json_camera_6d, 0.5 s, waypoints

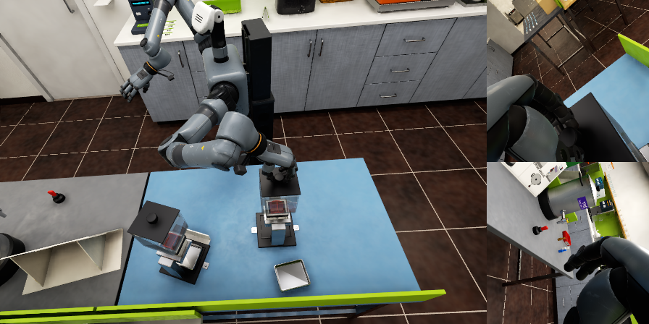R -516 -327 1182, -52 41 74, -51 54 -66, 86, tips 16 -4 124, 28 98 125, 6 98 124, -17 98 121. L 105 45 709, 10 61 79, -99 10 6, 18, tips 17 -27 123, 25 -62 125, 6 -62 125, -13 -55 121. Base. Camera 1707, -7 -62 -78
{"right": {"position": [-0.516, -0.327, 1.182], "rotation": [0.678, 0.731, 0.073, -0.515, 0.543, -0.663], "gripper": 0.086, "thumb": [0.016, -0.004, 0.124], "index": [0.028, 0.098, 0.125], "middle": [0.006, 0.098, 0.124], "ring": [-0.017, 0.098, 0.121]}, "left": {"position": [0.105, 0.045, 0.709], "rotation": [0.041, 0.790, -0.611, -0.994, 0.096, 0.057], "gripper": 0.018, "thumb": [0.017, -0.027, 0.123], "index": [0.025, -0.062, 0.125], "middle": [0.006, -0.062, 0.125], "ring": [-0.013, -0.055, 0.121]}, "base": [0.000, 0.000, 0.000]}

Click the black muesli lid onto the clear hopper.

{"right": {"position": [-0.516, -0.327, 1.182], "rotation": [0.678, 0.732, 0.073, -0.515, 0.543, -0.663], "gripper": 0.086, "thumb": [0.016, -0.004, 0.124], "index": [0.028, 0.097, 0.124], "middle": [0.006, 0.098, 0.124], "ring": [-0.017, 0.098, 0.121]}, "left": {"position": [0.106, 0.052, 0.719], "rotation": [0.041, 0.790, -0.611, -0.994, 0.096, 0.057], "gripper": 0.003, "thumb": [0.020, -0.053, 0.114], "index": [0.024, -0.045, 0.119], "middle": [0.006, -0.052, 0.120], "ring": [-0.014, -0.055, 0.121]}, "base": [0.000, 0.000, 0.000]}
